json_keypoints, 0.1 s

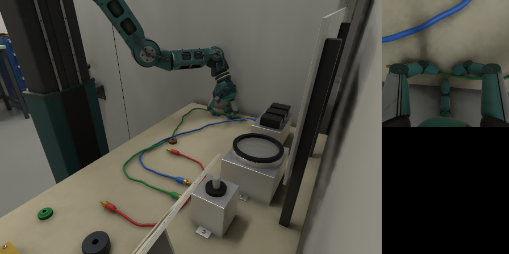R 445 282 0, 0 11 -99, -85 52 5, 31, tips 0 -24 136, 21 12 137, -21 12 137. Base. Camera 669 -585 429, -35 80 -48, 92 40 -1
{"arm": {"points": [444.5, 269.6, 119.4, 466.8, 269.0, -1.3, 423.2, 295.9, 1.4], "thumb": [0.0, -24.0, 136.5], "index": [20.7, 12.0, 136.5], "middle": [-20.8, 12.0, 136.6]}, "base": [0.0, 0.0, 0.000]}

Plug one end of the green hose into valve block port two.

{"arm": {"points": [444.6, 269.6, 115.3, 466.9, 269.1, -5.4, 423.1, 296.0, -2.6], "thumb": [0.0, -24.2, 136.7], "index": [20.4, 11.4, 136.8], "middle": [-20.8, 12.0, 137.0]}}
